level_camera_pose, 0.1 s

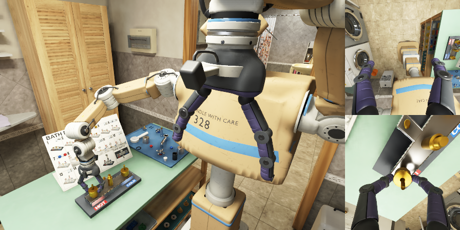R -358 672 660, 0 100 0, 100 0 -8, 38, tips 0 -28 147, 0 27 147. L 69 164 243, -1 100 -1, -78 0 63, 126, tips 0 75 146, 0 -74 147. Base. Camera 759, 0 40 91, 100 -1 0
R411668415500600500600500492038t500500500i500500500 L517541311499600499422500563126t500500500i500500500 B500500500

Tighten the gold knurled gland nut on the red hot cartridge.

R411668415500600500590500457020t500523491i500469487
